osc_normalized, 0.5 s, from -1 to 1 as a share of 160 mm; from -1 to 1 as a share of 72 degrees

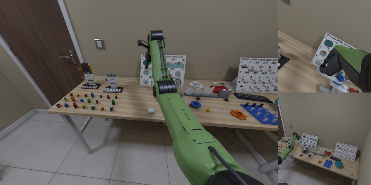R 714 -373 249, 11 10 -99, 85 -53 4, 1, tips 16 35 124, 16 58 126, 6 45 62, -10 43 55. Base. Head -25 35. Camera 130 -37 480, 74 -35 -57, -42 -91 0

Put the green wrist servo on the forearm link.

[0.000, 0.000, 0.000, 0.000, 0.000, 0.000, 1.00, 0.006, 0.026, -0.010, 0.005, -0.019, -0.010, 0.000, 0.000, 0.000, 0.000, 0.000, 0.000, 0.000, 0.000, 0.000, 0.000, 0.000]
